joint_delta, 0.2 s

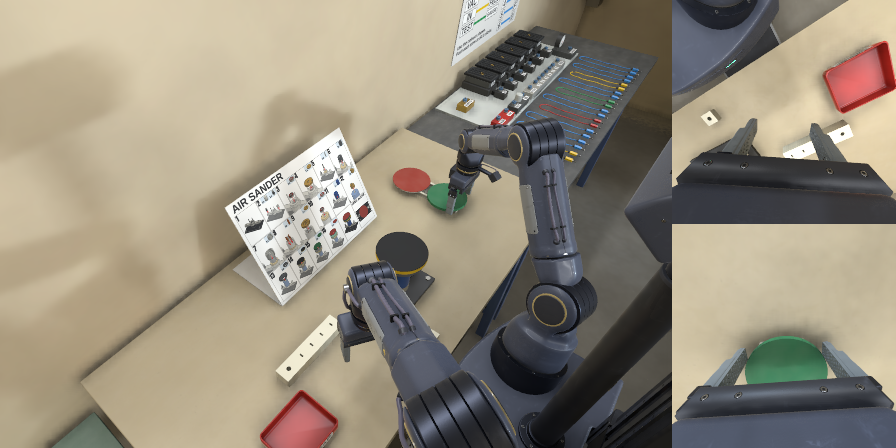R joints 13 35 -36 81 6 56 -43, 438 -514 28, 0 0 -100, 0 100 0, 108. L joints -17 7 10 119 -21 66 3, 325 132 149, 0 0 -100, 57 82 0, 75. Torso joints 480. Base. Camera 89 508 969, 44 -54 -72, -77 -63 -1

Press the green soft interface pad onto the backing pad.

R500500500500500501500491
